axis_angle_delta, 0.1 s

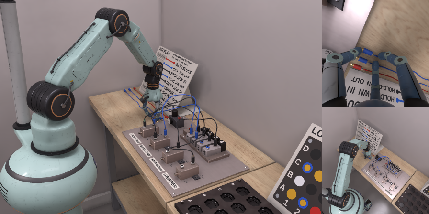R 522 163 19, 0 3 -100, 17 99 3, 34, tips 0 -43 147, 14 8 147, -13 8 147. Camera -279 -1015 755, 53 73 -44, 81 -59 -2

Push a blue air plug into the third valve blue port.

position: 0.0 0.0 -0.2; gripper: 3.3; thumb: 0.0 0.0 0.0; index: 0.0 0.0 0.0; middle: 0.0 0.0 0.0
